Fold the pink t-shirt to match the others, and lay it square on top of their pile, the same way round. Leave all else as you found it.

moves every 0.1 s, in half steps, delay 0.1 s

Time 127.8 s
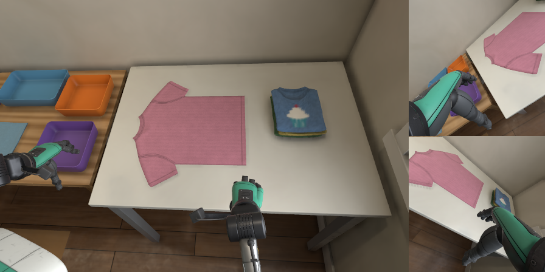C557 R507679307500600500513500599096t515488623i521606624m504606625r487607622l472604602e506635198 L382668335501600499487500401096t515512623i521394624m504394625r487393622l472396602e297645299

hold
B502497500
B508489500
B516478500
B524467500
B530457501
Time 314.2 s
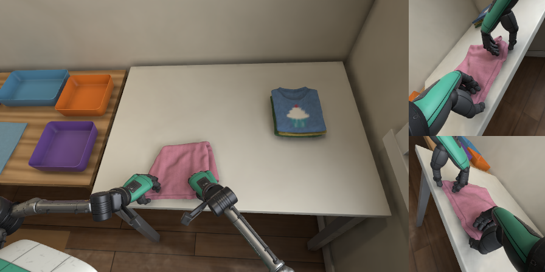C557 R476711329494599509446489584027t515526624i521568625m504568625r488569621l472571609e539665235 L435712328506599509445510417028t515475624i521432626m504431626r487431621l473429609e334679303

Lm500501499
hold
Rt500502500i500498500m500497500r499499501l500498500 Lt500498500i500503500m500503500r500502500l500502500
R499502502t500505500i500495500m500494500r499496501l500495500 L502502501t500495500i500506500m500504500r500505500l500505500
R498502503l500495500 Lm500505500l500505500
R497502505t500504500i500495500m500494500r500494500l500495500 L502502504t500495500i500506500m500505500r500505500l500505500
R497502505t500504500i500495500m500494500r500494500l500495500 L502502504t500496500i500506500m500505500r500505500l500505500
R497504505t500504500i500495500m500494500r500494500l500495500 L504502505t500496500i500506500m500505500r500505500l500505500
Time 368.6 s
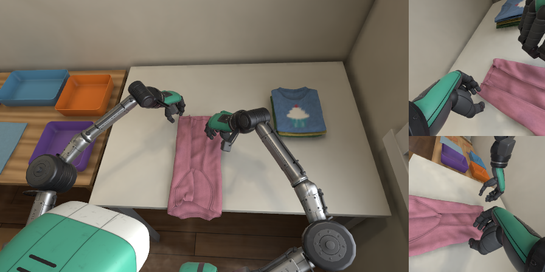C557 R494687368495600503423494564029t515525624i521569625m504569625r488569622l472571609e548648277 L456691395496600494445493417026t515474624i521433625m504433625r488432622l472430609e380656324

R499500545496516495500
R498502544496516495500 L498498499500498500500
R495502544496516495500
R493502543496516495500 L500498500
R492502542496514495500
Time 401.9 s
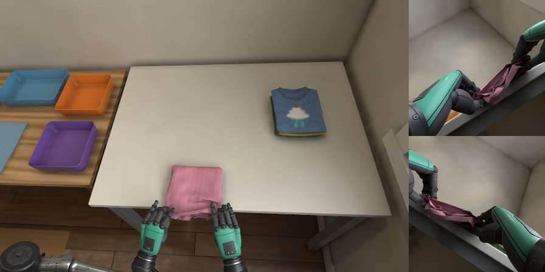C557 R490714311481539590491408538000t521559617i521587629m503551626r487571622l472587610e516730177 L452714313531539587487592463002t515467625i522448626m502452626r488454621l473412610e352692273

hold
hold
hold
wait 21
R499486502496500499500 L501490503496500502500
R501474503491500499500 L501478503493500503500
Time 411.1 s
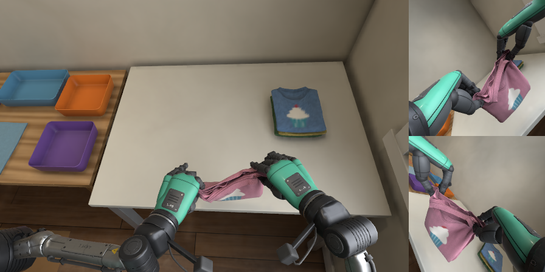C557 R522645311475587543456450575000t523560617i520587629m504549624r488571622l473587610e555660202 L484645306518587546468550419001t515468625i522450626m502454625r488454621l473412610e384636271

R505498496 L506498494e501484491
R504498498
R501500498
hold
hold
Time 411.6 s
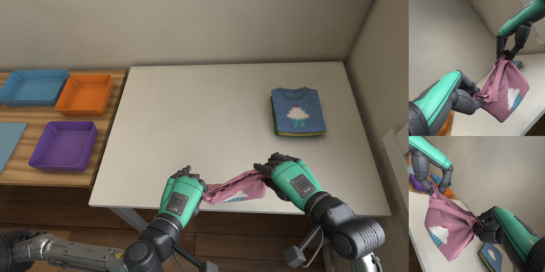C557 R523645310475587543456450574000t523560617i520587629m504549624r488571622l473587610e555660202 L485645305518587546468550419001t515468625i522450626m502454625r488454621l473412610e385634270

hold
hold
hold
L500500500
R498498499
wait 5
B503499499
B507497497
B512494496
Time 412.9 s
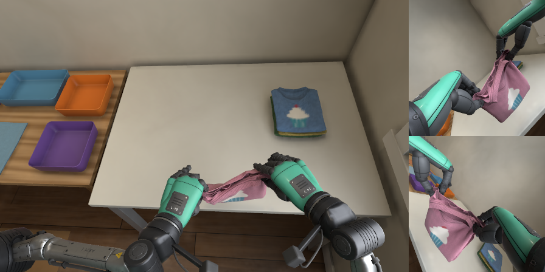C557 R524645310475587543456450575000t523560617i520587629m504549624r488571622l473587610e556660203 L486645306518587547468550419001t515468625i522450626m502454625r488454621l473412610e385634271

B517492494
B522490493
B526488491
B529487490
B533485488
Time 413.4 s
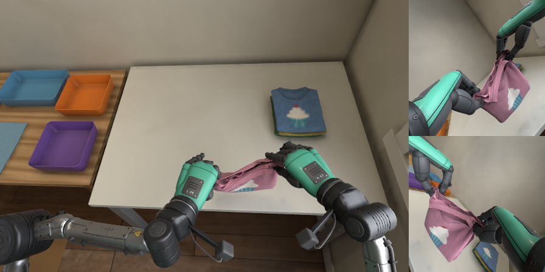C557 R533645319476587544458450576000t523560617i520587629m504549624r488571622l473587610e562660210 L495645316520587546466550420001t515468625i522450626m502454625r488454621l473412610e394634283

B536484488
B538483487
R502502501 B539482486
B540481486
B541481486
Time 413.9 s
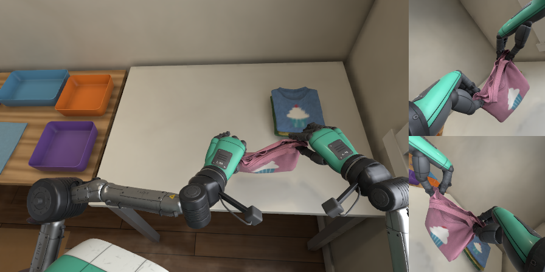C557 R550645332478587545462450578000t523560617i520587629m504549624r488571622l473587610e574660223 L512645331522587545462550422001t515468625i522450626m502454625r488454621l473412610e409634303

B541482486
B540482486
B538483487
B536483488
B534485488
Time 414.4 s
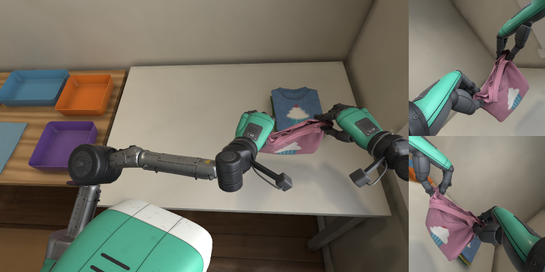C557 R566645344480587546465450579000t523560617i520587629m504549624r488571622l473587610e584660232 L528645345523587544459550424001t515468625i522450626m502454625r488454621l473412610e422634319

B531486489
B527488491
B522490493
B518492494
B514494495
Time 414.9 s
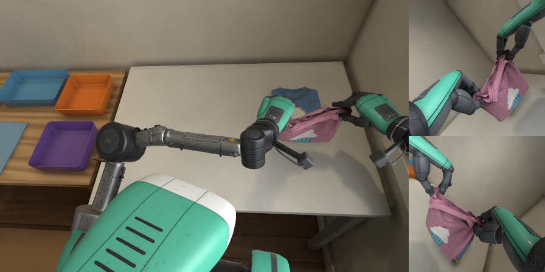C557 R580645354482587546468450580000t523560617i520587629m504549624r488571622l473587610e595660242 L542645355525587543456550425001t515468625i522450626m502454625r488454621l473412610e437634335

B509496497
hold
hold
hold
hold
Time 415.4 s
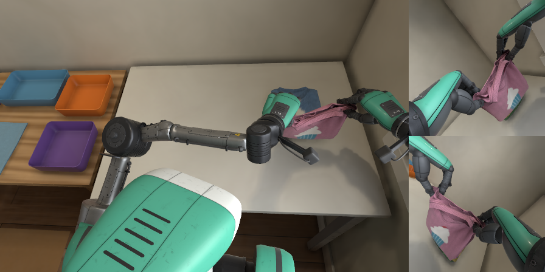C557 R582645355482587547468450581000t523560617i520587629m504549624r488571622l473587610e596660243 L543645356525587543456550425001t515468625i522450626m502454625r488454621l473412610e439634337

hold
hold
hold
hold
hold
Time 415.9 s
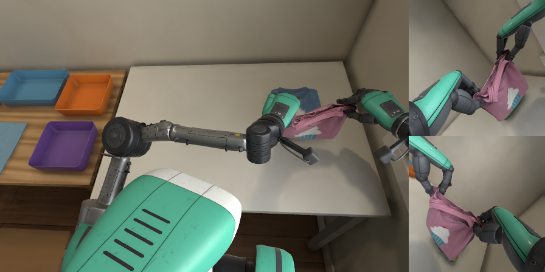C557 R582645355482587547468450581000t523560617i520587629m504549624r488571622l473587610e596660243 L544645356525587543456550425001t515468625i522450626m502454625r488454621l473412610e439634337

hold
hold
hold
hold
hold
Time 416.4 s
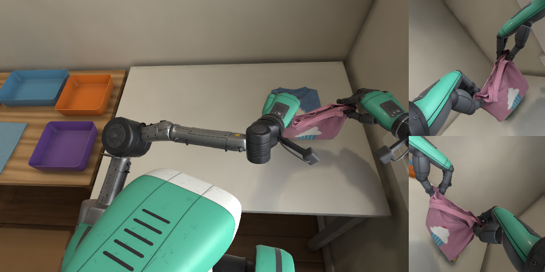C557 R582645355482587547468450581000t523560617i520587629m504549624r488571622l473587610e596660243 L544645356525587543456550425001t515468625i522450626m502454625r488454621l473412610e439634337

hold
hold
hold
hold
hold
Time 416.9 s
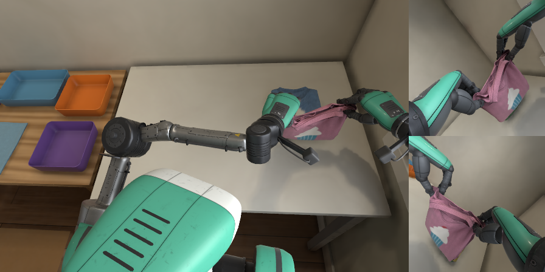C557 R582645355482587547468450581000t523560617i520587629m504549624r488571622l473587610e596660243 L544645356525587543456550425001t515468625i522450626m502454625r488454621l473412610e439634337

hold
hold
B502500500
B507500500
B515501500
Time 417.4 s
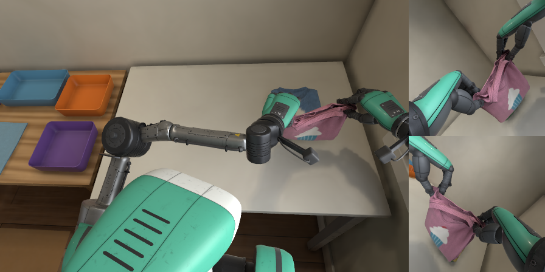C557 R582645355482587547468450580000t523560617i520587629m504549624r488571622l473587610e596660243 L544645357525587543456550425001t515468625i522450626m502454625r488454621l473412610e439634337

B522501500
B529502500
B532502500
B533502499
B531502500
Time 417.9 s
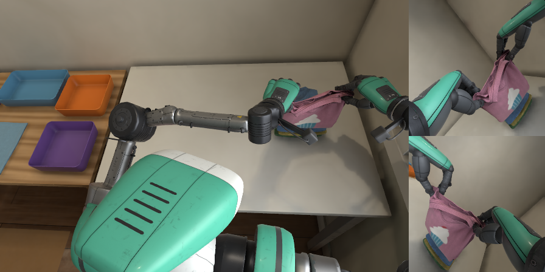C557 R584645370482587547468450581000t523560617i520587629m504549624r488571622l473587610e598660258 L546646371525587543456550425001t515468625i522450626m502454625r488454621l473412610e441634352

B527502500
B520501500
B511501500
hold
hold
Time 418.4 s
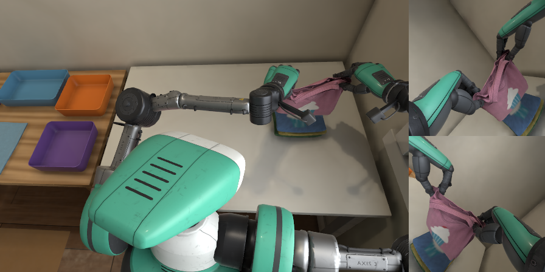C557 R586646378482587546468450581000t523560617i520587629m504549624r488571622l473587610e600660267 L547646380525587543456550425001t515468625i522450626m502454625r488454621l473412610e442634360

hold
hold
L501502503
hold
hold
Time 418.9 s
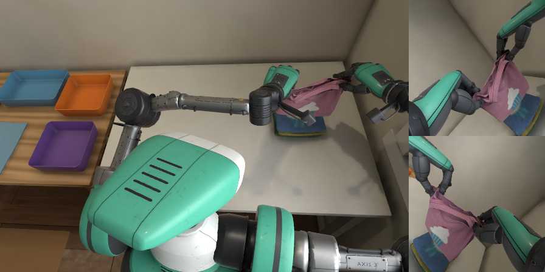C557 R585645378482587547468450581000t523560617i520587629m504549624r488571622l473587610e600660267 L547645380525587543456550425001t515468625i522450626m502454625r488454621l473412610e442634361

hold
hold
hold
hold
hold
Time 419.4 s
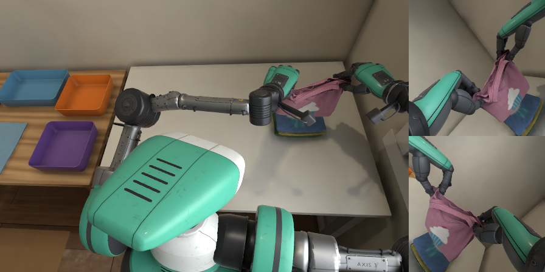C557 R585645378482587547468450581000t523560617i520587629m504549624r488571622l473587610e600660267 L547645380525587543456550425001t515468625i522450626m502454625r488454621l473412610e442634360

hold
hold
hold
hold
hold
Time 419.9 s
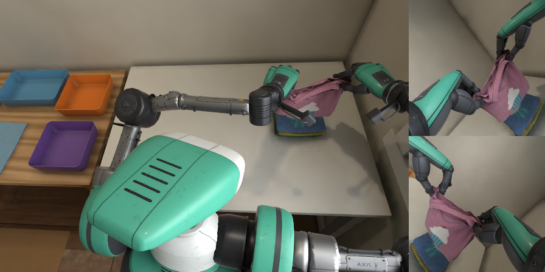C557 R585645378482587547468450581000t523560617i520587629m504549624r488571622l473587610e600660267 L547645380525587543456550425001t515468625i522450626m502454625r488454621l473412610e442634360

hold
hold
hold
hold
hold
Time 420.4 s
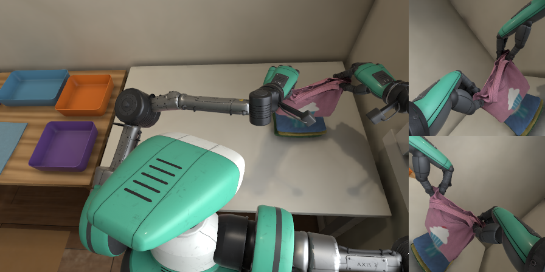C557 R585645378482587547468450581000t523560617i520587629m504549624r488571622l473587610e600660267 L547645380525587543456550425001t515468625i522450626m502454625r488454621l473412610e442634360

hold
hold
R501498496498500499500 L501498496497502501500
R501498491494498498500 L501498491495504504500e499490494
R503498488492498497500 L503500488494504506500e500480488
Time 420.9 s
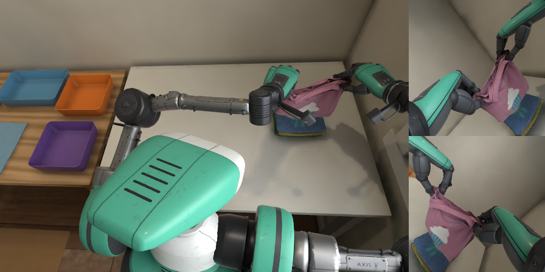C557 R585645378482587546468451581000t523560617i520587629m504549624r488571622l473587610e600660267 L547645379525587542455549425001t515468625i522450626m502454625r488454621l473412610e442634360

R503500488491498496500 L503500488494504506500e500480488
R503500488491498496500 L504500486492504505500e502484489
R502502489491496496500 L503502488491504506500e501488491
R502504489491496496500 L502504489491506506500e501488491
R502504489491496496500 L502504489491506506500e500490493
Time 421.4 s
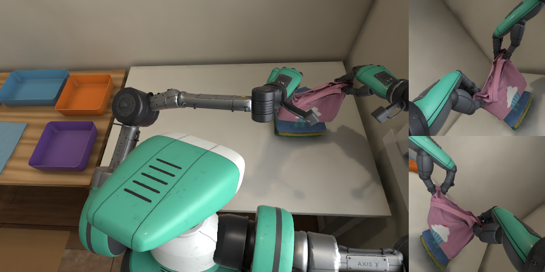C557 R586646374484591537464459584000t523560617i520587629m504549624r488571622l473587610e599657267 L548646376522591534450541424001t515468625i522450626m502454625r488454621l473412610e443630357

R502504489489498495500 L501504491491506506500e500490493
R501504491489498495500 L501504491490506508500e503490492
R500506493489496495500 L502506494488506507500e502492494
R501508496489496495500 L503506495488506507500
R501510498487496494500 L502508497490506508500e503494495
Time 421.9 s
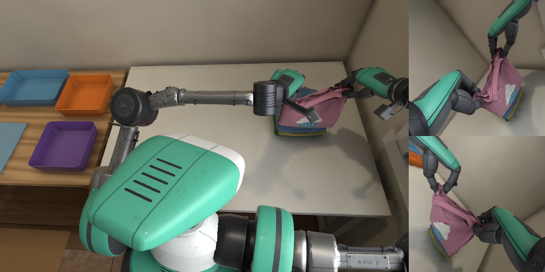C557 R587648372487595528460469586000t523560617i520587629m504549624r488571622l473587610e599653268 L549648374518595525444531423001t515468625i522450626m503454625r488454621l473412610e443628356

R501512498489496495500 L501510498490504508500e500492493
R500514500489496495500 L500516500491504506500e499492494
R500524500491496496500 L500522500491504506500e498498499
R498526503492496495500 L499526504491504506500e497496498
R498528503492498495500 L499528504492504505500e498494496
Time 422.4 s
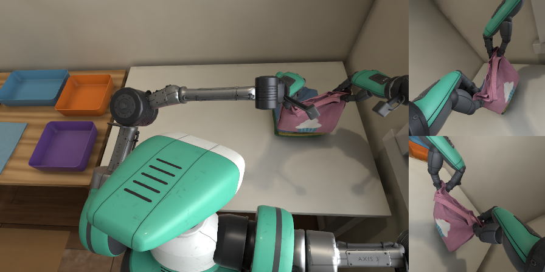C557 R587653372490598519456479587000t523560617i520587629m504549624r488571622l473587610e598650269 L549653373513598516439521423001t515468625i522450626m503454625r488454621l473412610e443626355

R499522504493498496500 L499522504495504504500e498498499
R500514507 L500514507498502503500
R501508513498498499500 L500508512
R501508517 L501508517499500502500
R501504524 L501504524
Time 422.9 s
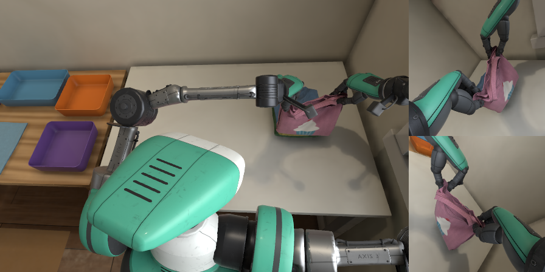C557 R587657374492598515454483587000t523560617i520587629m504549624r488571622l473587610e598649271 L549657375511598514438518424001t515468625i522450626m503454625r488454621l473412610e443627355

R500504529 L500504529
R501504532 L501504532
R503504533 L500504533
R501502532 L501504532
R501504532 L502504530
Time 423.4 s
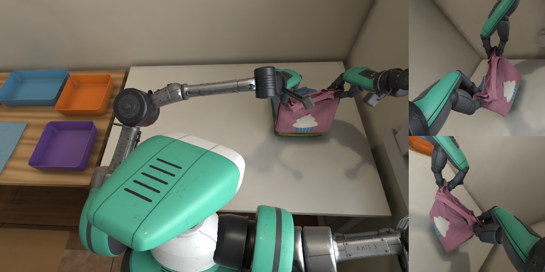C557 R588658382492599515454483587000t523560617i520587629m504549624r488571622l473587610e596642277 L549658384511599513438517424001t515468625i522450626m503454625r488454621l473412610e444630357

R500504529 L501504527
R501506524 L500506526
R502506523 L499508523e499502502
R502508523 L499508523
R500508522 L500506522
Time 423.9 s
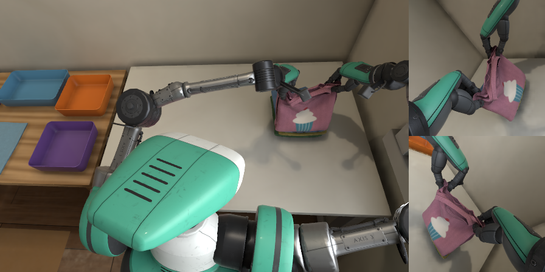C557 R588660389492599515454483587000t523560617i520587629m504549624r488571622l473587610e594639282 L550660391511598514438517424001t515468625i522450626m503454625r488454621l473412610e444631358

R500508522 L501508520e506518509
R500508522 L501508520
R500508522 L500508522500498500500
R501508520 L501508520
R501508517 L501506517
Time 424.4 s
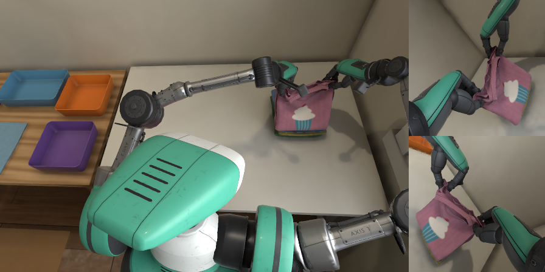C557 R588663394492599515454483587000t523560617i520587629m504549624r488571622l473587610e593638287 L550663396511599513438517423001t515468625i522450626m503454625r488454621l473412610e446635359

R502508516 L499508516
R501508517 L499508516
R499508516 L501508517
R500508514 L502508516
R501506513 L500508514
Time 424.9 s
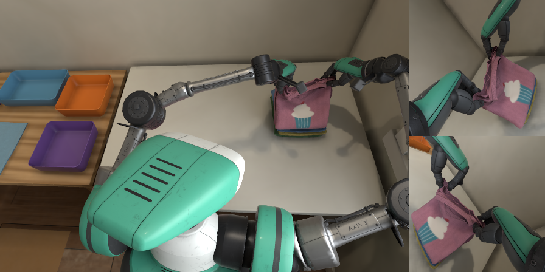C557 R588665399492599515454483587000t523560617i520587629m504549624r488571622l473587610e592637291 L550665400511599513438517423001t515468625i522450626m503454625r488454621l473412610e447637360

R500506512 L500506512
R500504507
hold
hold
hold
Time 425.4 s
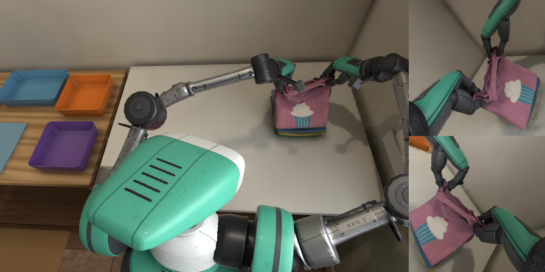C557 R588666400492599515454483587000t523560617i520587629m504549624r488571622l473587610e591637293 L550666402511598514438517423001t515468625i522450626m503454625r488454621l473412610e447638360

hold
hold
R501502506 L500502507500498500500
R501504513 L501506513
R501508517498500499500 L501508517
R501510520 L502510518
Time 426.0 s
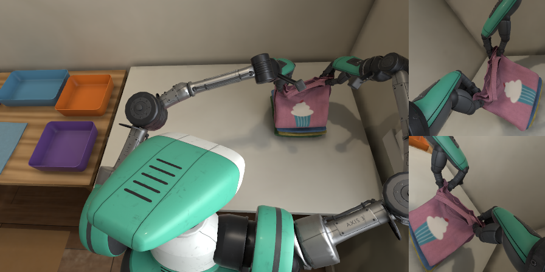C557 R589667402492599515454483587000t523560617i520587629m504549624r488571622l473587610e591637295 L550667404511599514439517423001t515468625i522450626m503454625r488454621l473412610e448639360

R501508520 L502510518499500502500
R501510520 L501510520
R501512520498498499500 L501512520
R503514521 L501514520500498500500
R500516522 L503514521
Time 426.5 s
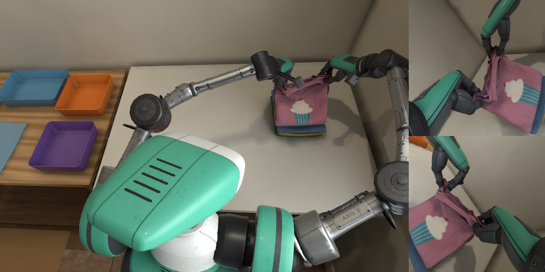C557 R589670408492599513453485587000t523560617i520587629m504549624r488571622l473587610e589638301 L551670409510599513439516422001t515468625i522450626m503454625r488454621l473412610e450642361

R501516520499500497500e498514525 L502516523
R501516520e498516525 L502516523499500502500
R503518521498500499500e496516528 L501518520
R501520520498500499500e494510524 L502518518
R501522520497500498500e492514526 L500520519500498500500
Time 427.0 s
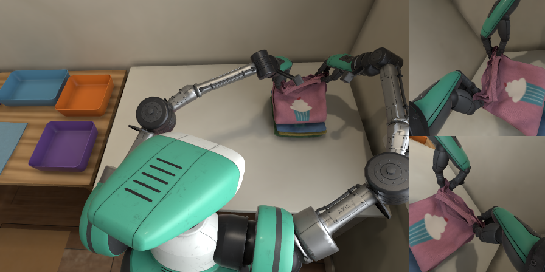C557 R590675413493599512452486587000t523560617i520587629m504549624r488571622l473587610e587641307 L552675415509599512440515422001t515468625i522450626m503454625r488454621l473412610e453645360

R500522519e494514524 L500522519
R500522519498500499500e493514522 L500522519497498501500
R501522517498500499500e494516520 L501524517
R500522514e495514518 L500522514
R500522514498500499500e495516516 L500520514
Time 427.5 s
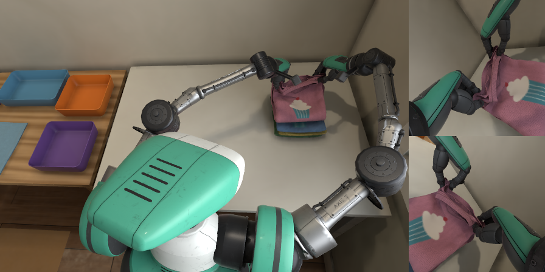C557 R590681418494599510452489587000t523560617i520587629m504549624r488571622l473587610e586645313 L552681419509599511441514421001t515468625i522450626m503454625r488454621l473412610e455649361

R500520514 L501520513
R500520512 L501522513500498500500
R501520510 L500522512
R501520510 L501518510
R501518510e498516511 L499518509e504506501
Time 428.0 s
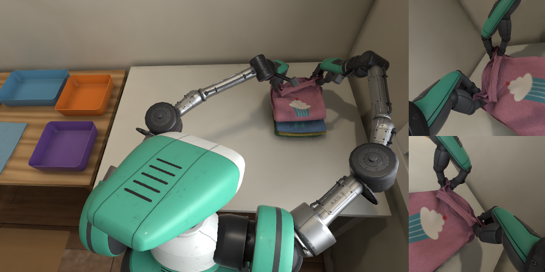C557 R590686420495599509452489587000t523560617i520587629m504549624r488571622l473587610e585647316 L552686422509599511441514420001t515468625i522450626m503454625r488454621l473412610e457651361

R501516510e497516508 L500516507
R500514507 L500514507
R499508504
hold
hold
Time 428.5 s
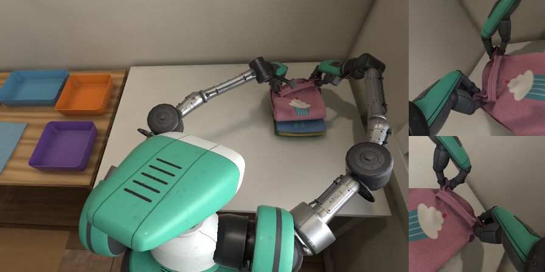C557 R590690422495599509452489587000t523560617i520587629m504549624r488571622l473587610e584650318 L552689424509599511441514420001t515468625i522450626m503454625r488454621l473412610e458653360

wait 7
R499498497 L499500497
R500498493498502499500 L501500496499502502500
R499498490 L499498494
R500498488498500499500 L500498493499502502500
R500498488498500499500 L499498490499502502500
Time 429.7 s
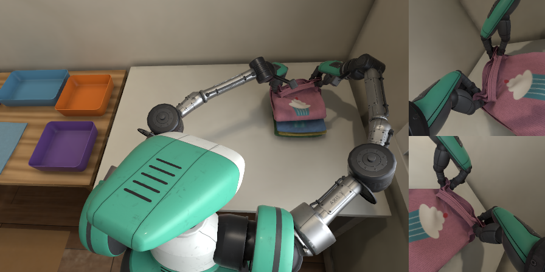C557 R590689421495600509453490588000t523560617i520587629m504549624r488571622l473587610e585649317 L552689423508599510441513421001t515468625i522450626m503454625r488454621l473412610e457653360

R500498488 L500498488498502503500
R499498487498500499500 L500496488496502502500
R500496486 L500496488496504502500
R500496486497502498500 L499498490
R500498486 L499498490499502502500
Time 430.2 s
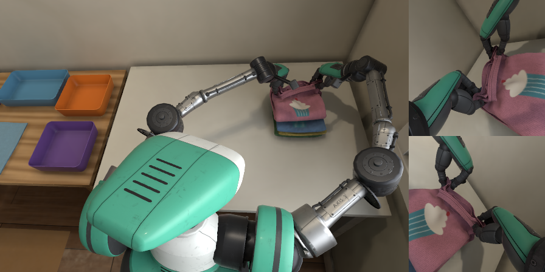C557 R590689418496600508453491588000t523560617i520587629m504549624r488571622l473587610e587649314 L552689420506599508439510422001t515468625i522450626m503454625r488454621l473412610e457652360

R500498486 L501498491498502503500
R500498486497500501500 L501496491
R500498488 L502498489497502501500
R499498490 L499498490497502501500
R499496490498500499500 L498498492
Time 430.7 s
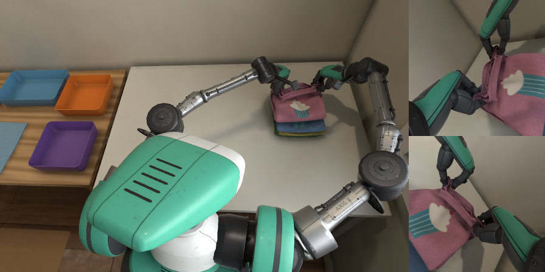C557 R590689415497600505453494588000t523560617i520587629m504548624r488571622l473587610e588648311 L552689418505600506437508422001t515468625i522450626m503454625r488454621l473412610e457652360

R501498491 L499498494499502502500
R499498494498502499500
R499500497 L499500497
hold
hold
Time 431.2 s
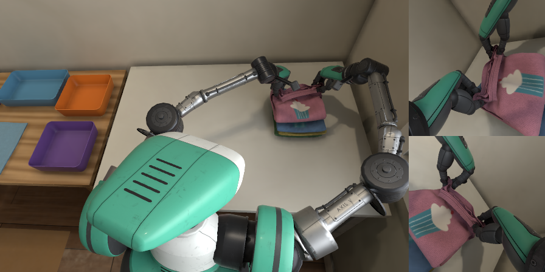C557 R590688413497600505454495589000t523560617i520587629m504548624r488571622l473587610e589647309 L552689417505600506437507423001t515468625i522450626m503454625r488454621l473412610e457652360

hold
R500498500 L500498500
R498490499 L500490500
R498482499502500501500 L499482497
R499476497 L498476496503500499500
R501476496503500502500 L499476494504500498500
R499474497 L498476496
